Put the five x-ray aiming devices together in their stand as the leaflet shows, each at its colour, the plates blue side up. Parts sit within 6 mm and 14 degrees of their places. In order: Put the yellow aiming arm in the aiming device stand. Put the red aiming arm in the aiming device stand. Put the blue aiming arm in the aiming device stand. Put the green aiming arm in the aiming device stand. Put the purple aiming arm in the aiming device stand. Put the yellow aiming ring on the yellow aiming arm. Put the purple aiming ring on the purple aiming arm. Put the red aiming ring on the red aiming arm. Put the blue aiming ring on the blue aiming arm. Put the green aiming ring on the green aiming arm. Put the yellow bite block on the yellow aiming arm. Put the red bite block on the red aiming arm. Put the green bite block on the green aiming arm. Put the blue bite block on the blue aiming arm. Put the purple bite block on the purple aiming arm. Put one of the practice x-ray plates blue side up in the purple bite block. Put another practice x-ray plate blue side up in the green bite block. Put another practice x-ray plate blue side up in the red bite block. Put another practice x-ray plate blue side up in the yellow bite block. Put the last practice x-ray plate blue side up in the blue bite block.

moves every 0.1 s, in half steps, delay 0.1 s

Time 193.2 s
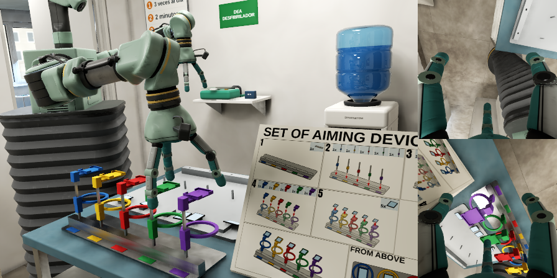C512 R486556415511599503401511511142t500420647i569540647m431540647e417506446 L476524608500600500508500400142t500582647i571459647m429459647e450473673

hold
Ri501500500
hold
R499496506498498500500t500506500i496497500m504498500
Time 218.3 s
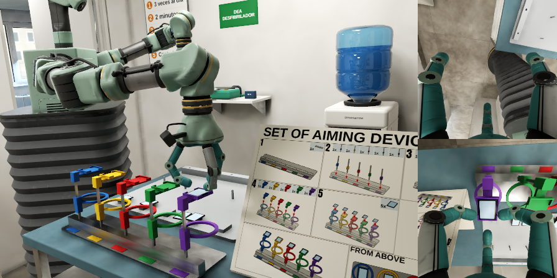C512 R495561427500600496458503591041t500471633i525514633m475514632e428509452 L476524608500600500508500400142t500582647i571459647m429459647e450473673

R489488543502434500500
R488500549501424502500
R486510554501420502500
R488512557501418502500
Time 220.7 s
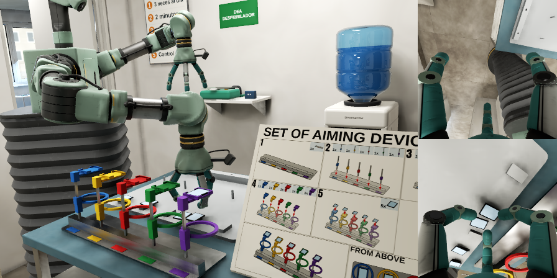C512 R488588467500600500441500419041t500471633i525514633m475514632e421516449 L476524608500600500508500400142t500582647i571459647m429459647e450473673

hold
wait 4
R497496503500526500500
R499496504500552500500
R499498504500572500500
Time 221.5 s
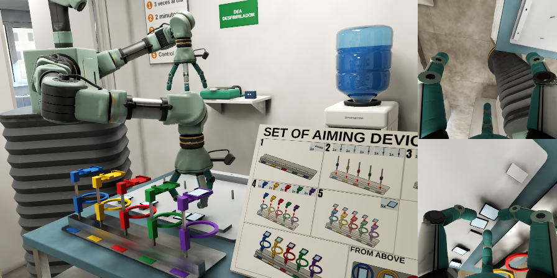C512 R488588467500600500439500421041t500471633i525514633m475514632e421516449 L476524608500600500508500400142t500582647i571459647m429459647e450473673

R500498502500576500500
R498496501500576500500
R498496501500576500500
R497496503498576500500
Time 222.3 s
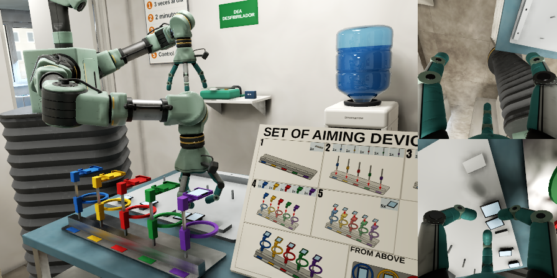C512 R488588468500600500400500500041t500471633i525514633m475514632e421518449 L476524608500600500508500400142t500582647i571459647m429459647e450473673

R498496501500576500500
R498498501500576500500
R497496503498576500500
R499498504498576500500
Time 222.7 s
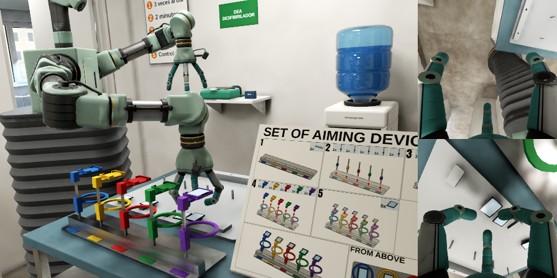C512 R489588468500600501410500544041t500471633i525514633m475514632e420520449 L476524608500600500508500400142t500582647i571459647m429459647e450473673

R499496504500578500500
R500496502500578500500
R498496501500574500500
R498498501500550500500
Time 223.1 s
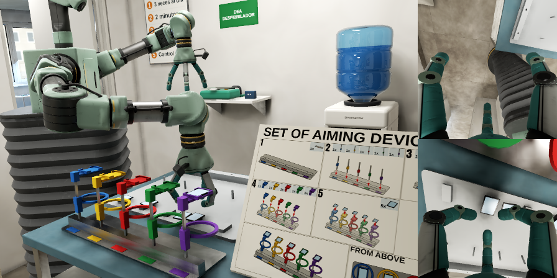C512 R489588468500600500445500583041t500471633i525514633m475514632e420522450 L476524608500600500508500400142t500582647i571459647m429459647e450473673

R498496501500526500500
hold
hold
hold
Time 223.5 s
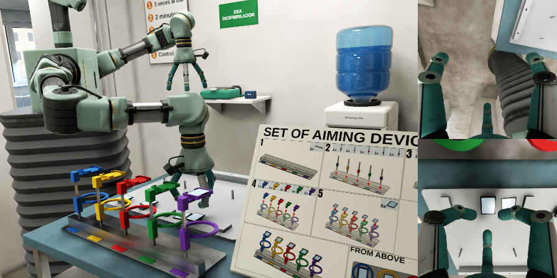C512 R489588468500600500460500591041t500471633i525514633m475514632e420522450 L476524608500600500508500400142t500582647i571459647m429459647e450473673

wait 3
R497516503
R495536503
R495548503
R497542503
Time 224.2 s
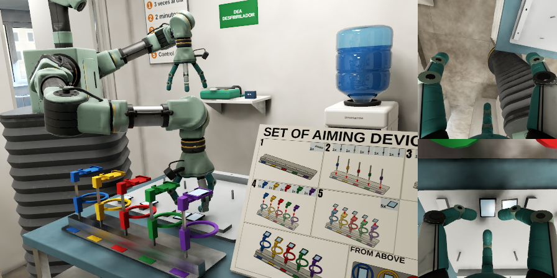C512 R489592468500600500459500591041t500471633i525514633m475514632e421523450 L476524608500600500508500400142t500582647i571459647m429459647e450473673

R497526503
hold
hold
R498496501t500506500i496498500m503498501
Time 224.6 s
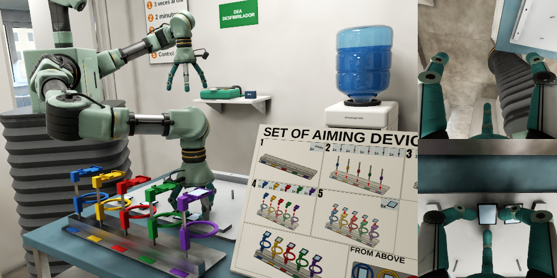C512 R489597468500600500459500591041t500471633i525514633m475514632e421526451 L476524608500600500508500400142t500582647i571459647m429459647e450473673

Ri495498500m504498501
Rm504498500
Rt500501499i497498498m502499499
Rt500501498i496496497m502499498
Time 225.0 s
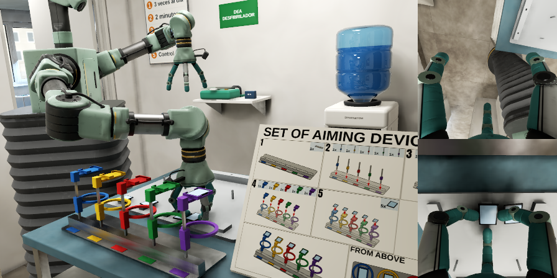C512 R489596468500600500459500591035t500475634i523515634m479512633e421526451 L476524608500600500508500400142t500582647i571459647m429459647e450473673

Ri497496497
Rt500504498i496495498m502499499
hold
hold
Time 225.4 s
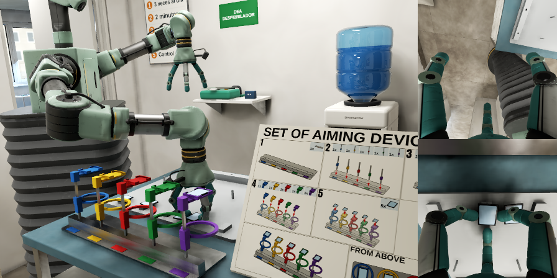C512 R489597468500600500459500591034t500474633i522514633m481511631e421526451 L476524608500600500508500400142t500582647i571459647m429459647e450473673

hold
R498478501
R498456501
R498424501
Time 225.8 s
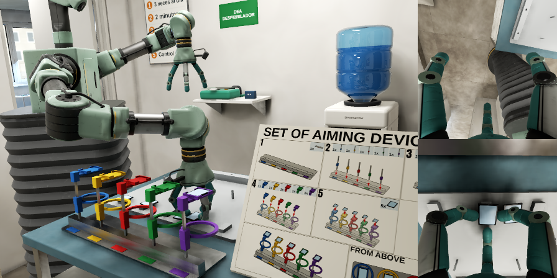C512 R489595468500600500460500591033t500474633i522514633m481511631e421526451 L476524608500600500508500400142t500582647i571459647m429459647e450473673

R498400501
R495384495
R490382483
R479392460498500501500i497494497
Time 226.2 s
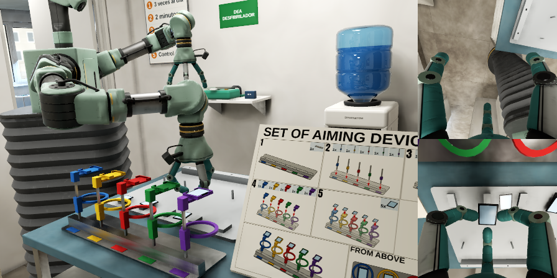C512 R488576467500600500459500591033t500474633i522514633m481511631e419517448 L476524608500600500508500400142t500582647i571459647m429459647e450473673

R470406439497500503500
R463428419495500503500
R458448405495502503500
R457466407495502505500
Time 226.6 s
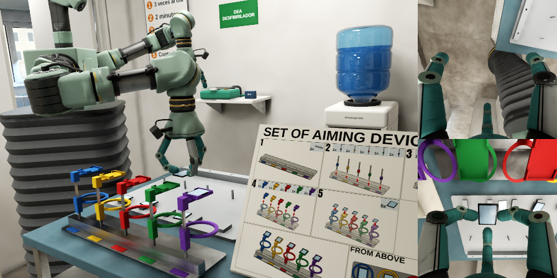C512 R483563454499600498460501591033t500474633i523514633m481511631e413510445 L476524608500600500508500400142t500582647i571459647m429459647e450473673

R461474416
R470480437497500503500
R478484455496500501500
R487490476
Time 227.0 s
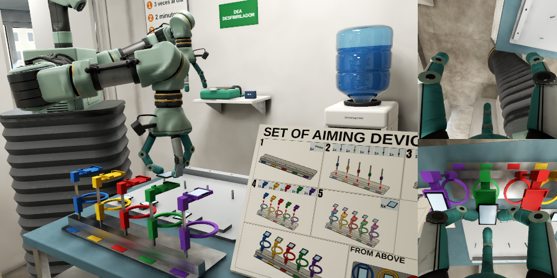C512 R478559442497600497460502592033t500474633i523514633m481511631e409507443 L476524608500600500508500400142t500582647i571459647m429459647e450473673

hold
hold
hold
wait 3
R497500503510498502500
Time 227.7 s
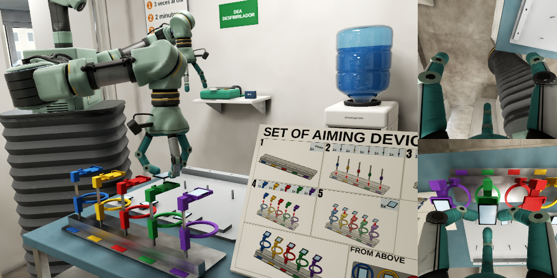C512 R477559439497600495460503592033t500474633i523514633m481511631e408507443 L476524608500600500508500400142t500582647i571459647m429459647e450473673

R498504501519496505500
R498506501528494505500
R498508500526494504500
R496510501518496502500
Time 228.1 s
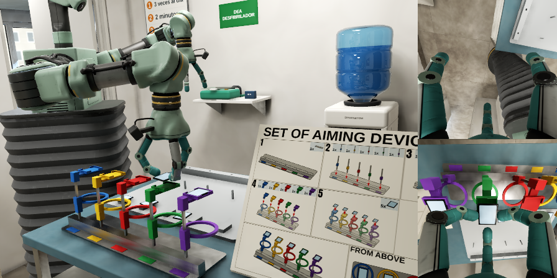C512 R477560440494600506458492590033t500474633i523514633m481511631e409507443 L476524608500600500508500400142t500582647i571459647m429459647e450473673

R496512501
R495510503
R498506501
R496502501
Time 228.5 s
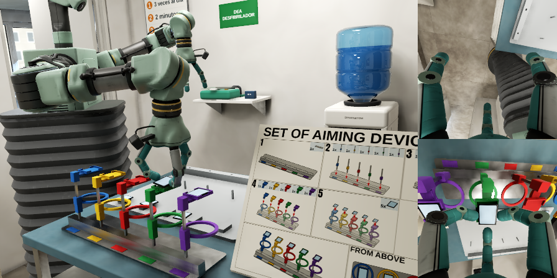C512 R476563440493599512457486589033t500474633i523514633m481511631e410508444 L476524608500600500508500400142t500582647i571459647m429459647e450473673

R494500499
R496502499492500506500
R498502501485500511500
R503502503484500513500
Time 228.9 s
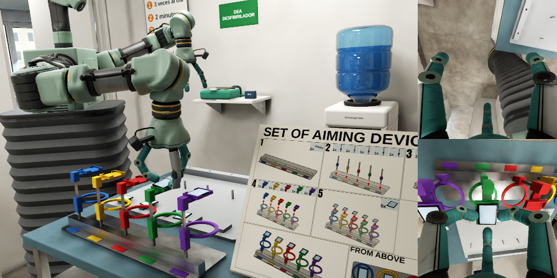C512 R476564439490599509457488590033t500474633i523514633m481511631e412508444 L476524608500600500508500400142t500582647i571459647m429459647e450473673

R503500503486500507500
R501502502486500497500
R497502503485500486500
R493500504488500483500
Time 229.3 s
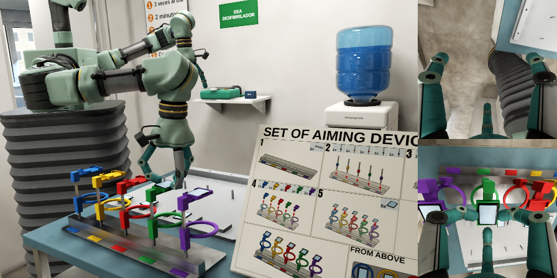C512 R477564439489599501457494590033t500474633i523514633m481511631e413509445 L476524608500600500508500400142t500582647i571459647m429459647e450473673

R492498506491498485500t500503499i497496498
Rt500501500i499499500
R497498503499500498500t500499500i501500500m499500500
Rt500498500i502501500m498501500
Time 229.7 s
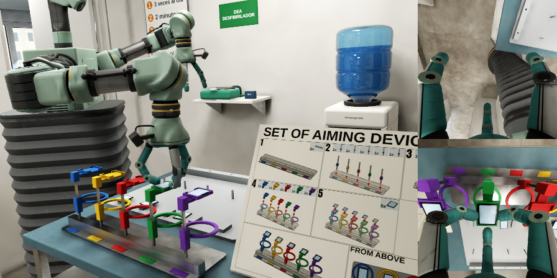C512 R476565439496600496457502590033t500474633i523514634m481511631e408508443 L475524608500600500508500400142t500582647i571459647m429459647e450473673

R499498504
Ri501500500m497502501
Rt500498500i501501500m496502501
hold
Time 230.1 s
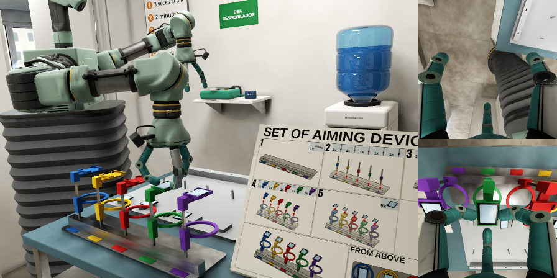C512 R477565440496600496457502590038t500472633i524514633m479512632e408508443 L476524608500600500508500400142t500582647i571459647m429459647e450473673

Rt500499499
Ri501500499
R499496504m499501500
hold
hold
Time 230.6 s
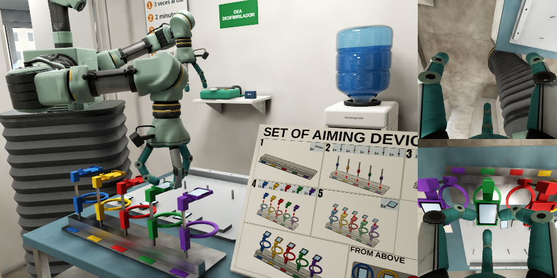C512 R477565440496600496457502590041t500471632i525515633m476514632e408508443 L476524608500600500508500400142t500582647i571459647m429459647e450473673

hold
R497478503t500497501i503502501m496502502
R498464510500496500500t500493506i507504507m492504507
R501462529500478498500t500492506
R504478550502458499500i504502504
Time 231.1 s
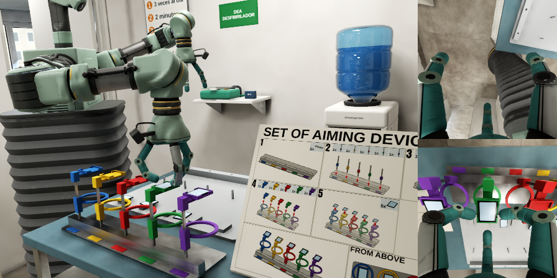C512 R477561440496600496456502590053t500466636i530518637m470517637e408507443 L476524608500600500508500400142t500582647i571459647m429459647e450473673

R508502568502440499500t500498502
R511522579504432499500
R512536585504428499500
R510540585504428499500
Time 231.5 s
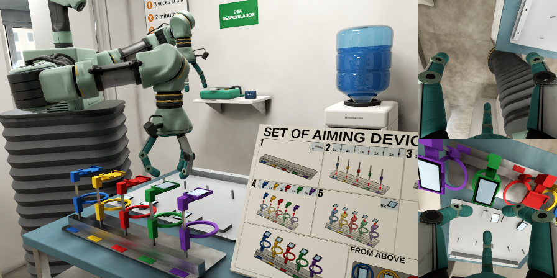C512 R479562452498600497428501569058t500463639i532519639m468518639e410509444 L476524608500600500508500400142t500582647i571459647m429459647e450473673

R509544581504428499500
R506548574504430499500
R506560565504438499500
R505570555504452499500
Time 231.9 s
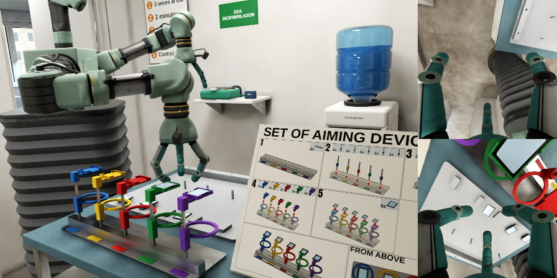C512 R481570464499600498407500537058t500463639i532519639m468518639e413511445 L476524608500600500508500400142t500582647i571459647m429459647e450473673

R502578540502472499500
R501580527
R499566514
R499550506
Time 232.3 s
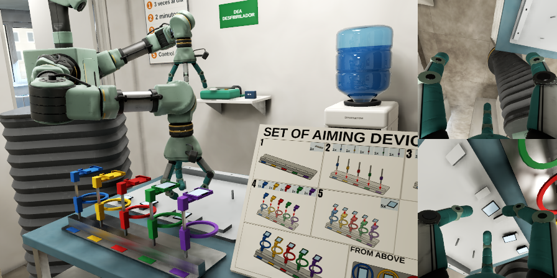C512 R482585472500600500401500516058t500463639i532519639m468518639e416518447 L476524608500600500508500400142t500582647i571459647m429459647e450473673

R498526501
R498510501
R498500501500500500500
hold
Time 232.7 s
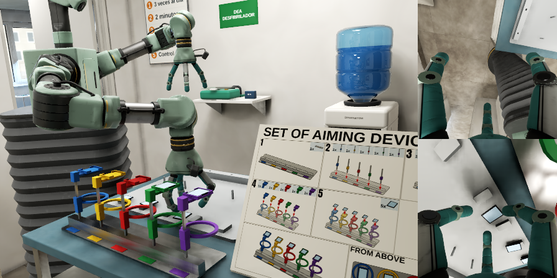C512 R482590472500600500401500516058t500463639i532519639m468518639e416519447 L476524608500600500508500400142t500582647i571459647m429459647e450473673

hold
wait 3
R500502502500514500500t500501499i499499500m501499500
R502508500500526500500t500504498i495497498m505497498
R502518500500530500500t500501500i499499500m501500500
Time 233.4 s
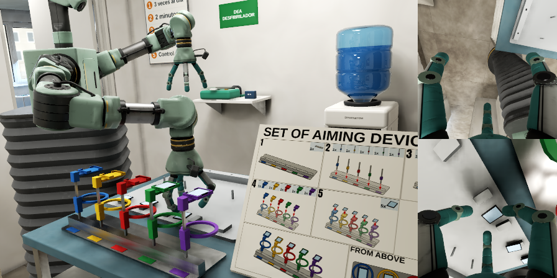C512 R482591472500600500402500520057t500464639i532518639m468518639e417520448 L476524608500600500508500400142t500582647i571459647m429459647e450473673

R502524500500524500500t500503499i496498499m504498499
R501530502500514500500t500505498i494497498m506497498
R500530502t500499499i500500497m500500497
R498522501t500498500i502501500m498501500
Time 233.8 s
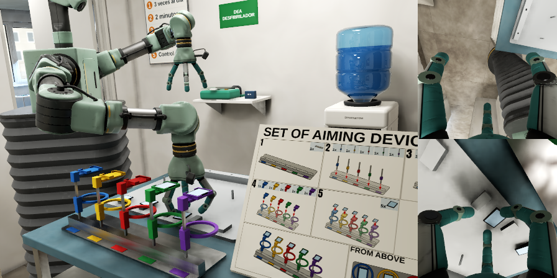C512 R483595472499600501405499532048t500467637i528516638m472516638e417522448 L476524608500600500508500400142t500582647i571459647m429459647e450473673

R496518501t500499500i500500499m500500499
Rt500502499i494497497m506497497
R495516503500500502500t500501500i495497497m505498497
Rt500503500i495497497m505497497
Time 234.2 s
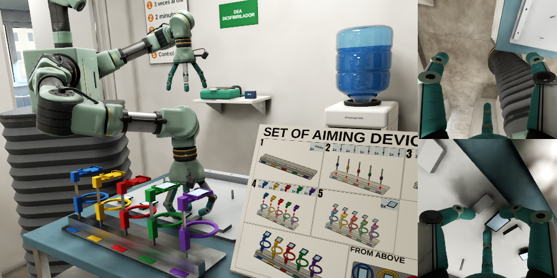C512 R483597472501600500406501533042t500470632i525514635m475514635e418523449 L475524608500600500508500400142t500582647i571459647m429459647e450473673

Rt500501501i501501499m499500499
R491508504i502501499m498501499
Rt500499503
hold
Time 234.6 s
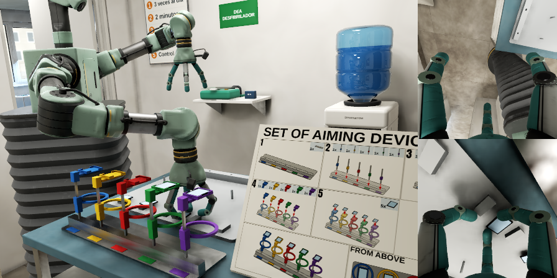C512 R484598472501600499406501533039t500472630i524514633m476514633e418523449 L476524608500600500508500400142t500582647i571459647m429459647e450473673

Rt500498504
hold
hold
R493504502t500491507i506503504m494503504
R493500502t500487509
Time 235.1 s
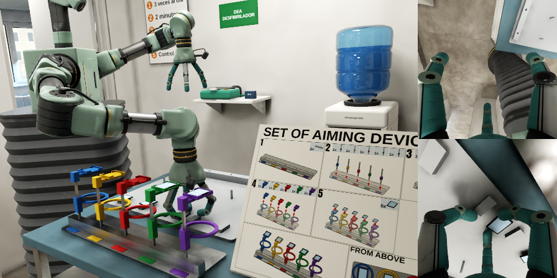C512 R483597472501600499406501533041t500473631i525514633m475515633e417523449 L476524608500600500508500400142t500582647i571459647m429459647e450473673

Rt500486508
Rt500486507
Rt500487505i501501501
Rt500489503
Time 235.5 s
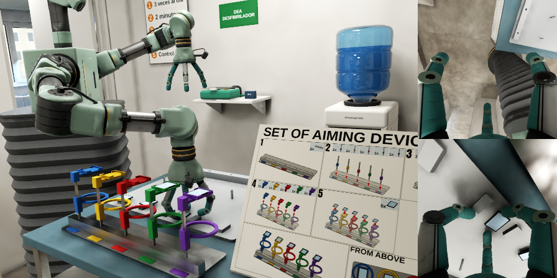C512 R483596472501600500406501533052t500468635i531517636m469517636e417523449 L475524608500600500508500400142t500582647i571459647m429459647e450473673

Rt500490502
R498504500t500492501
R498488500
R496472499t500494502
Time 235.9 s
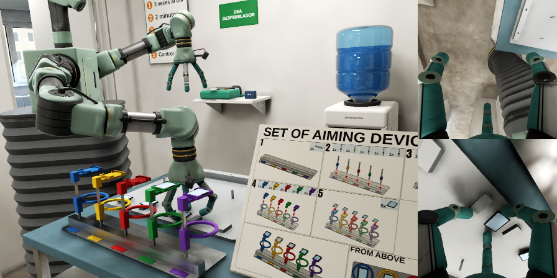C512 R483597472501600500406501533056t500464633i531518637m469518636e417523449 L476524608500600500508500400142t500582647i571459647m429459647e450473673

R496460501t500498502
R495456503t500504502
R495468503t500505502
hold
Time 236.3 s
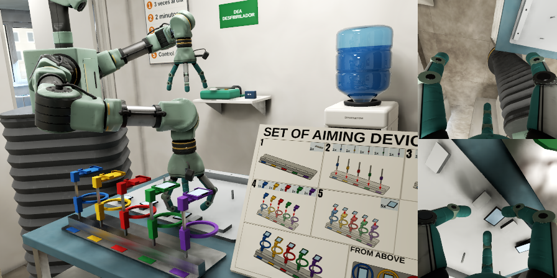C512 R483591472500600500406500533057t500461636i531518637m469518636e417521448 L476524608500600500508500400142t500582647i571459647m429459647e450473673

hold
hold
hold
R498496501
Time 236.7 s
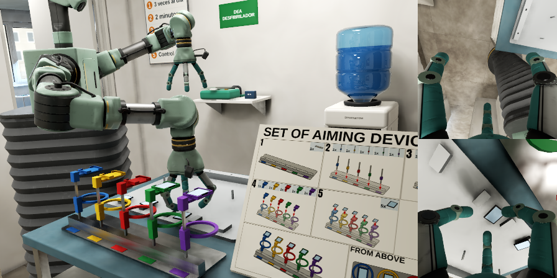C512 R483590472500600500406500533056t500464637i531518637m469518636e417520448 L476524608500600500508500400142t500582647i571459647m429459647e450473673

hold
hold
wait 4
R497498503500490500500t500499502i501501502m498501503
R495496505500480500500
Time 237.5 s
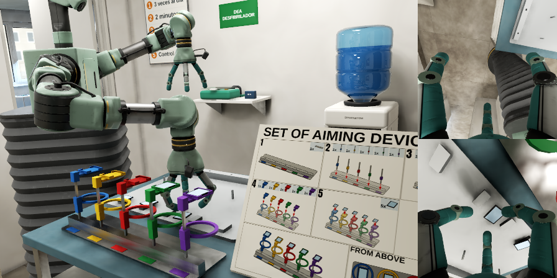C512 R483590472500600500406500533056t500464637i531518637m469518636e417520448 L476524608500600500508500400142t500582647i571459647m429459647e450473673

R494496507500474500500m499501502
R494496507500474500500
R494496507500482500500
hold
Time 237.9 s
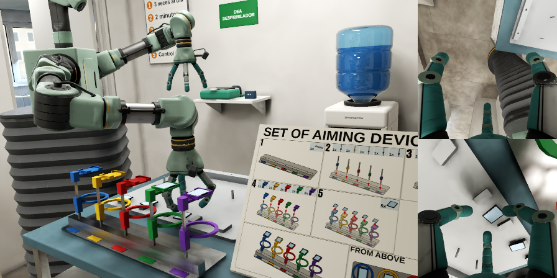C512 R482590472500600500402500521059t500463639i532519639m467519639e417519448 L476524608500600500508500400142t500582647i571459647m429459647e450473673

hold
hold
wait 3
R500514502
R499530504
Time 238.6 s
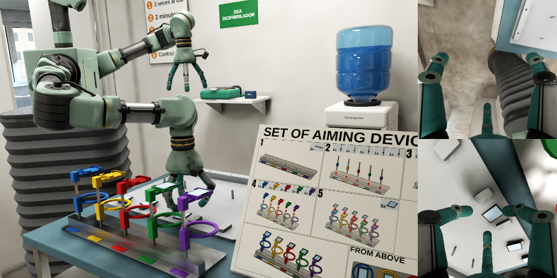C512 R482590473500600500401500517059t500463639i532519639m467519639e417519448 L476524608500600500508500400142t500582647i571459647m429459647e450473673

R499538504
R499534504t500501498i499499498m501499498
R498524501
R498514501t500502497i498499497m502499497
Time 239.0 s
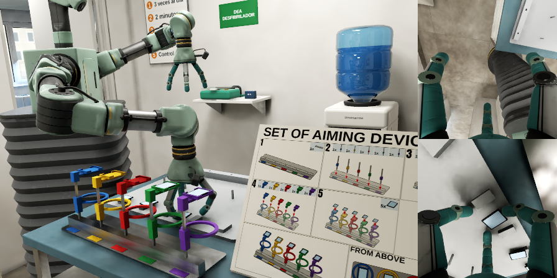C512 R482596473500600500401500517057t500464638i532518638m468518638e417522449 L476524608500600500508500400142t500582647i571459647m429459647e450473673

R498506501t500503500i497498500m503498500
R498502501t500505499i494497499m506497499
R497504503t500506498i493496498m508496498
R495506503t500506498i493496498
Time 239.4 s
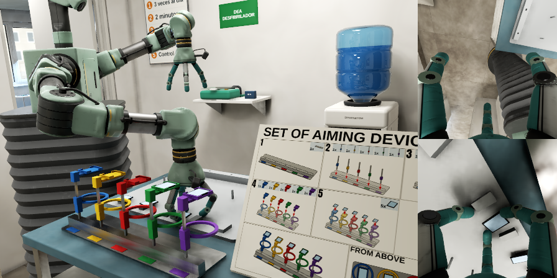C512 R482598473500600500401500517049t500467636i528516637m472516637e418523449 L476524608500600500508500400142t500582647i571459647m429459647e450473673

Rt500501500i498499500m503499500
Ri497500500m503500500
Rt500499500i496499499m504499499
Rt500501500i495499499m505499499
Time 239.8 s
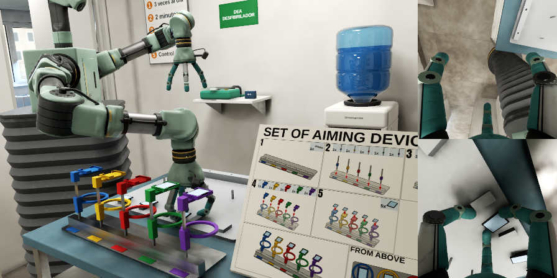C512 R482598473500600500401500517046t500470635i527514636m472515636e418523449 L476524608500600500508500400142t500582647i571459647m429459647e450473673

Rt500502500i495498499m506498499
Rt500497500i500502496m501501496
Rt500498497m501502496
Rt500506497i501503500m499503500
Rt500501499i497500499m503500499
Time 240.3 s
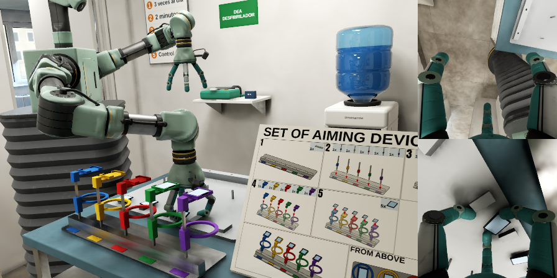C512 R482599473500600500401500517046t500471633i528516633m473516633e418523449 L476524608500600500508500400142t500582647i571459647m429459647e450473673

Ri497499499
Ri496498499m504498499
R498498501m504498499
Ri496498499
Ri495498499
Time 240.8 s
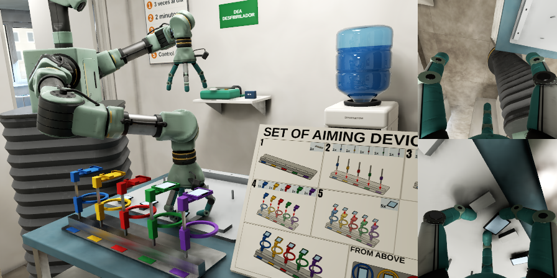C512 R482599473500600500401500517045t500471633i527515633m473515633e418523449 L476524608500600500508500400142t500582647i571459647m429459647e450473673

Rm505499499
Ri495498499
Ri494499498m506499498
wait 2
R500496502i493498498
R501488504500502498500m507499498
R504480507500506498500
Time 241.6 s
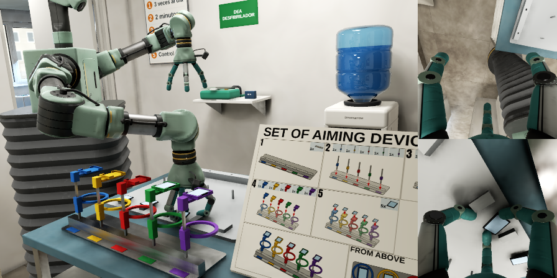C512 R482599473500600500401500517044t500471633i527515633m473514633e418523449 L476524608500600500508500400142t500582647i571459647m429459647e450473673

R513478516500516500500i492499497m508499497
R519484521500526500500
R526494527500534500500i491499497
R527500525500536500500i491499496
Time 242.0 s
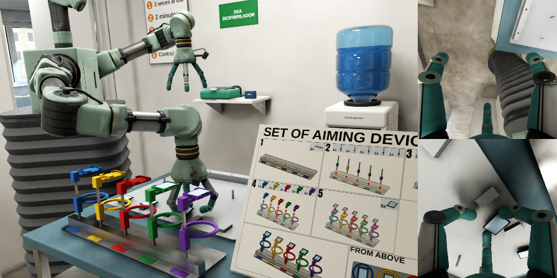C512 R485596476500600500404500530044t500471633i527514634m473514633e421524451 L476524608500600500508500400142t500582647i571459647m429459647e450473673

R520508519500528500500m509500497
R510512511t500496501i494501498m505502499
R503510505t500496501i494502498
R501502502
